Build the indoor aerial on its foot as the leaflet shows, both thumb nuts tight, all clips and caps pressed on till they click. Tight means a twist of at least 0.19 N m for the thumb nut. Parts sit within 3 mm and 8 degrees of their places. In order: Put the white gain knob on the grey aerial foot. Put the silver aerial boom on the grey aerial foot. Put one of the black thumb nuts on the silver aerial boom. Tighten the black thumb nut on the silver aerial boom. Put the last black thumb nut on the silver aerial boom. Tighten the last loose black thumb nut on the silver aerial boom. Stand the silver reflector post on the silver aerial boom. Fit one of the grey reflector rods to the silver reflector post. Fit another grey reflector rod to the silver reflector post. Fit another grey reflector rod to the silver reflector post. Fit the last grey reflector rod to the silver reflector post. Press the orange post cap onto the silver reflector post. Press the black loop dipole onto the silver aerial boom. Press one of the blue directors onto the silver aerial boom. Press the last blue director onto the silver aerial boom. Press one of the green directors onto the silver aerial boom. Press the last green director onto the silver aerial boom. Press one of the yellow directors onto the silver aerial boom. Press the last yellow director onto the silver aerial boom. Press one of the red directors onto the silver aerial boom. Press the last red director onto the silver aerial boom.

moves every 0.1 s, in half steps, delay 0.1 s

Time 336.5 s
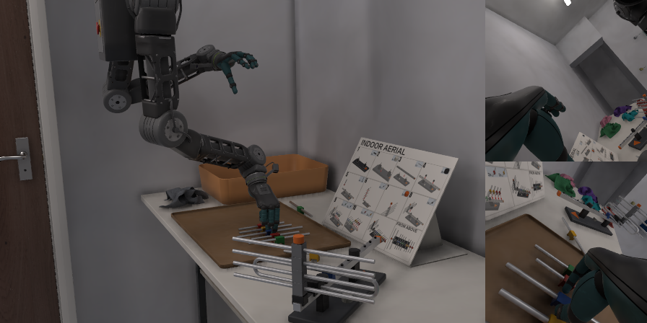C512 R514645675501600501536500407010t515529624i516564625m507543574r490540566e443561639 L495537744542571443458571557096t515512623i521394624m504394625r487393622e384551783

Rt500505500i500496500
hold
Ri500496500
Rt500501500i500499500
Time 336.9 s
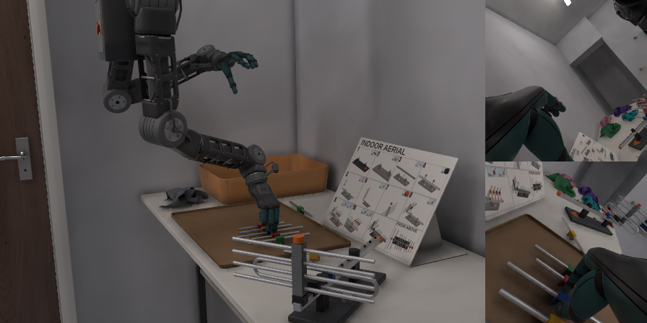C512 R514645675501600501536500407005t515532625i515561626m507543574r490540566e443561639 L495538744542571443458571557096t515512623i521394624m504394625r487393622e384551783

Rt500507498i501492498m500500499r500500499
Rt501515495i502485495m500500497r500500497
Rt502520493i503481493
Rm500500497r500500497
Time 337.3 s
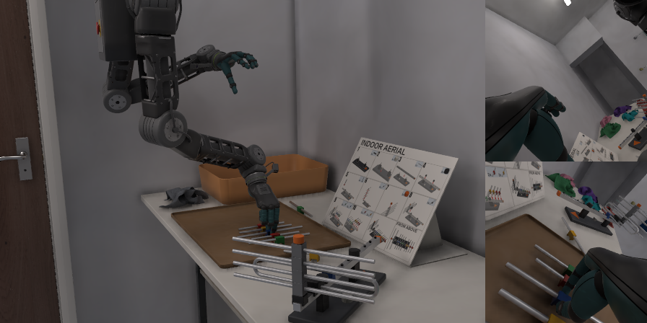C512 R514645675501600501536500407003t515534624i516559625m507543571r490540563e443561639 L495538744542571443458571557096t515512623i521394624m504394625r487393622e384551783

R500490500t502520493i503481492m500500497r500500497
R500470500m500500497r500500497
R506452482m500500497r500500497
R513440451e485500450
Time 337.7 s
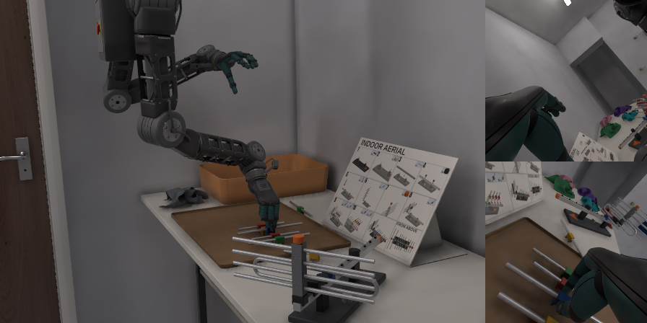C512 R515638673501600501536500407003t515534624i516559625m507544567r490540559e441562637 L495537745542571443458571557096t515512623i521394624m504394625r487393622e384551783

R522438416i503482493m500500497r500501497e487498428
R531446388e488494418
R534454375500504500500m500500497e489492421
R536462369500512500500m500501498r500501499e495490429
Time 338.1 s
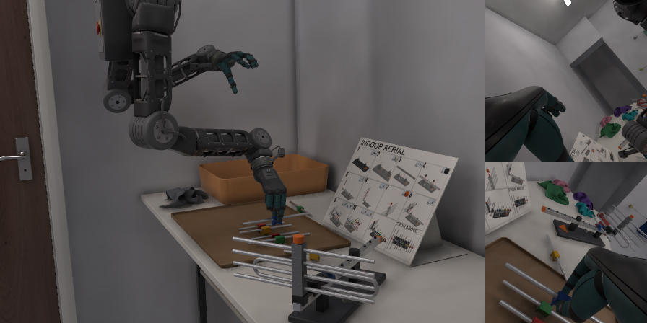C512 R520628652501600501535501406003t515534624i516559625m507544565r490541557e438560621 L495538744542571443458571557096t515512623i521394624m504394625r487393622e384551783

R537466367500520502500e499490450
R537470367498526502500e496494480
R537474367498532500500
R537480367498536500500e514502497
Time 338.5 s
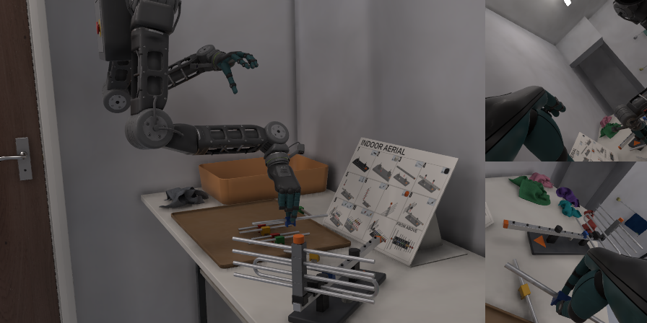C512 R527621624500600501518501402003t515534624i516559625m507545563r490542556e438559614 L495537744542571443458571557096t515512623i521394624m504394625r487393622e384551783

R539480361498538500500e528504505
R537484365498540500500
R537488363496544500500e556500505
R537492361496546500500e572498507
